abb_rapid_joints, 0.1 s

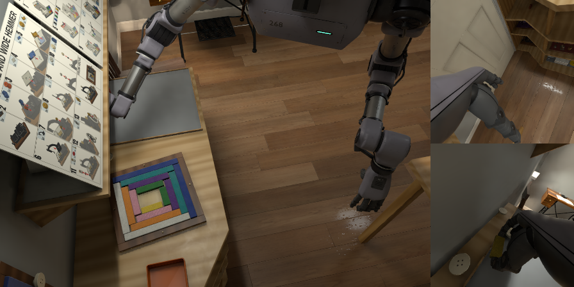R joints -17 42 71 11 -75 146, 207 -710 867, 18 -18 -97, -77 -64 -2, 29, tips 15 15 124, 23 75 125, 5 44 68, -11 40 60, -27 38 55. L joints -32 9 126 6 -80 6, 224 299 915, -38 0 -92, -92 -1 38, 96, tips 15 12 123, 26 -105 124, 5 -106 125, -16 -106 122, -40 -102 103. Torso joints 705. Base. Camera 823 38 1881, -53 -20 -82, -33 95 -3
T_ROB_R: MoveAbsJ [-17.0,42.4,70.7,10.5,-75.0,145.6], vmax, fine, tool0;
T_ROB_R: g_MoveTo 29.2;
T_ROB_R: Set_thumb [14.9,14.9,124.1];
T_ROB_R: Set_index [23.0,74.6,125.5];
T_ROB_R: Set_middle [5.0,43.6,68.2];
T_ROB_R: Set_ring [-11.4,40.0,60.1];
T_ROB_R: Set_little [-27.2,37.8,55.0];
T_ROB_L: MoveAbsJ [-31.7,8.7,126.1,5.9,-79.8,5.8], vmax, fine, tool0;
T_ROB_L: g_MoveTo 96.0;
T_ROB_L: Set_thumb [15.0,12.0,123.1];
T_ROB_L: Set_index [25.9,-105.4,124.4];
T_ROB_L: Set_middle [5.0,-106.2,125.3];
T_ROB_L: Set_ring [-16.1,-106.3,121.7];
T_ROB_L: Set_little [-39.7,-102.0,103.2];
Set_torso [704.9];
Set_base [0.0,0.0,0.0];

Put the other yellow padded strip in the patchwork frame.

T_ROB_R: MoveAbsJ [-13.3,37.6,74.1,5.9,-81.5,146.4], vmax, fine, tool0;
T_ROB_R: g_MoveTo 14.1;
T_ROB_R: Set_thumb [15.8,21.4,123.5];
T_ROB_R: Set_index [22.0,68.5,124.5];
T_ROB_R: Set_middle [5.0,43.6,65.2];
T_ROB_R: Set_ring [-11.4,41.0,58.1];
T_ROB_R: Set_little [-27.2,38.8,53.0];
T_ROB_L: MoveAbsJ [-31.7,8.8,126.1,6.0,-79.8,5.9], vmax, fine, tool0;
